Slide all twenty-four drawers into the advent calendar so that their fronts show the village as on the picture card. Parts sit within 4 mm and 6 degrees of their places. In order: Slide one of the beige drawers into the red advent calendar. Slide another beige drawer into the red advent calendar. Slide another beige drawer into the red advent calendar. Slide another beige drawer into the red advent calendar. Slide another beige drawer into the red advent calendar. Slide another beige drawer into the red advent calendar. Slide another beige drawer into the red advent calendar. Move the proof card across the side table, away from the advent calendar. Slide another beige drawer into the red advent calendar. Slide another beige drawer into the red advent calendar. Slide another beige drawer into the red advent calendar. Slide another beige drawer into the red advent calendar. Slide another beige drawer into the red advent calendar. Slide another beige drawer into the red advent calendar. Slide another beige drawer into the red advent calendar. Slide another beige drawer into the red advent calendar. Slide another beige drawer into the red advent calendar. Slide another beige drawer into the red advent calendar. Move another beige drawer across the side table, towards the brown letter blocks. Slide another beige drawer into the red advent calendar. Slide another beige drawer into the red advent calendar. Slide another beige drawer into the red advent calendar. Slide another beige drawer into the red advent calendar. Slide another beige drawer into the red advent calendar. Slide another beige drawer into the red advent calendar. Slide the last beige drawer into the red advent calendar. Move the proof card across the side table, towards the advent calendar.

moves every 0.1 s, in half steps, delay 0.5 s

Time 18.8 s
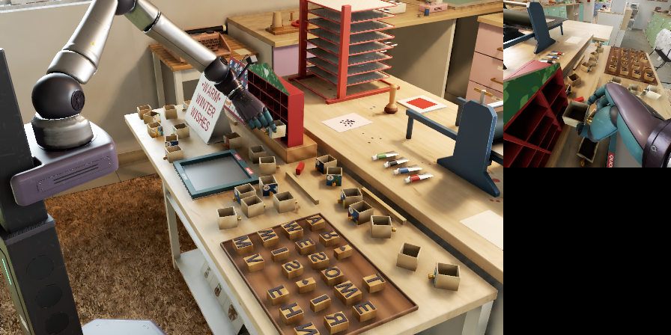C529 R508665611548585522542500409025t515519624i515573625m506545563r490542556l478541551e406567604

R501502507503498490500
R500502504
hold
hold
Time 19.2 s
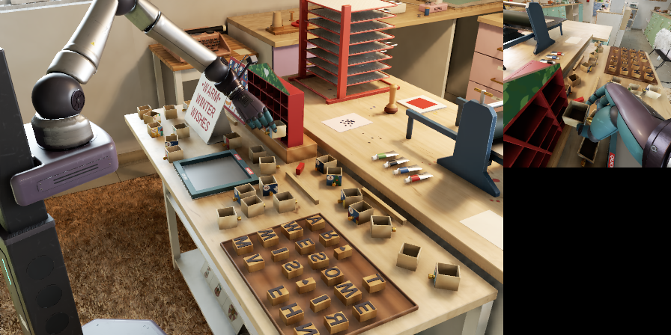C529 R508665612549584523542500409025t515519624i515573625m506545563r490542556l478541551e406567604

hold
R501500498e505482489
R500498500501502498500e509480487
R504498502
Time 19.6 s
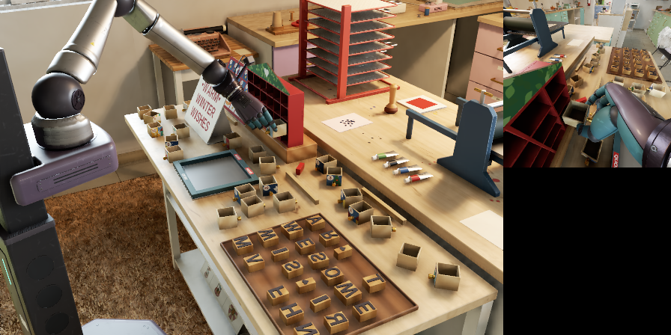C529 R508665613552582524542499409025t515519624i515573625m506545563r490542556l478541551e405568605

R506500501e514482485
R510500503500500500500
R512500504e521484481
R513500505
R515502505e522486482
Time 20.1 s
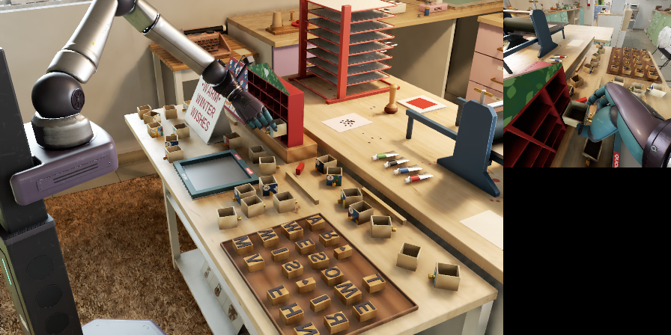C529 R508664613553581524542499409025t515519624i515573625m506545563r490542556l478541551e406567604

R517502506
R518502505
R518502505
R518502505
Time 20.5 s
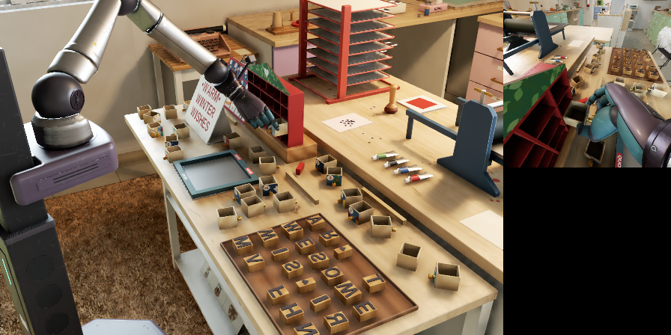C529 R510664614553582523542499409025t515519624i515573625m506545563r490542556l478541551e409567603

R513502502
hold
hold
R501500498
